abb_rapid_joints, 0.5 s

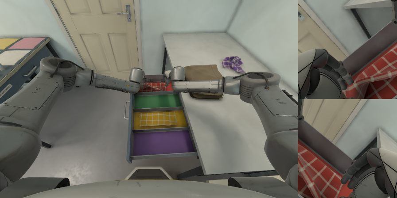R joints 65 42 -89 87 26 -47 83, 761 -133 772, 11 1 -99, 98 14 11, 24, tips 15 30 134, 25 71 135, 6 70 135, -12 71 131. L joints 75 33 -101 86 29 -54 101, 750 49 775, 11 0 -99, -99 3 -11, 24, tips 15 -30 135, 25 -71 135, 6 -71 135, -11 -71 132. Torso joints 683. Base. Head 0 52. Camera 133 -1 1374, 62 0 -79, 0 -100 0
T_ROB_R: MoveAbsJ [64.8,42.1,-89.4,87.0,26.3,-46.6,82.8], vmax, fine, tool0;
T_ROB_R: g_MoveTo 23.9;
T_ROB_R: Set_thumb [15.2,30.4,134.4];
T_ROB_R: Set_index [25.2,70.7,135.4];
T_ROB_R: Set_middle [6.2,70.4,135.0];
T_ROB_R: Set_ring [-11.5,71.1,131.3];
T_ROB_L: MoveAbsJ [74.7,32.5,-101.2,85.8,28.6,-54.4,101.0], vmax, fine, tool0;
T_ROB_L: g_MoveTo 24.0;
T_ROB_L: Set_thumb [15.2,-30.4,134.5];
T_ROB_L: Set_index [24.8,-70.7,135.4];
T_ROB_L: Set_middle [6.3,-70.5,135.3];
T_ROB_L: Set_ring [-11.5,-71.3,131.8];
Set_torso [682.7];
Set_base [0.0,0.0,0.0];
Set_head [-0.1,51.6];

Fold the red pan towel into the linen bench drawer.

T_ROB_R: MoveAbsJ [68.4,46.1,-89.1,94.2,27.1,-50.3,84.2], vmax, fine, tool0;
T_ROB_R: Set_thumb [15.3,30.3,134.4];
T_ROB_R: Set_middle [6.1,70.6,134.7];
T_ROB_R: Set_ring [-11.5,70.9,131.8];
T_ROB_L: MoveAbsJ [78.7,36.3,-100.5,93.4,29.5,-58.5,102.0], vmax, fine, tool0;
T_ROB_L: g_MoveTo 23.9;
T_ROB_L: Set_thumb [14.8,-30.0,134.2];
T_ROB_L: Set_index [24.8,-70.5,135.4];
T_ROB_L: Set_middle [6.6,-71.0,135.2];
T_ROB_L: Set_ring [-11.5,-71.4,131.8];
Set_torso [683.9];
